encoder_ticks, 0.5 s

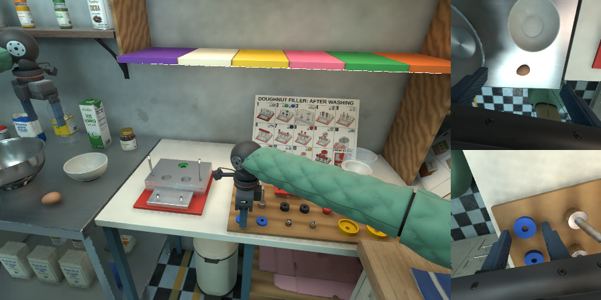R joints 86 47 -94 112 85 -85 -36, 716 -176 29, 0 0 -100, 98 19 0, 47. L joints 94 71 -76 111 -82 106 -139, 674 458 270, 0 0 -100, 0 -100 0, 110. Torso joints 626. Base. Camera 202 -290 551, 83 28 -49, 32 -95 1
3031,2584,983,3323,3015,1084,1642,47,3118,2857,1185,3309,1110,3255,466,110,626,0,0,2048

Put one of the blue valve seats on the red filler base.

3031,2583,982,3323,3015,1083,1643,25,3118,2857,1185,3309,1110,3255,466,110,626,0,0,2048
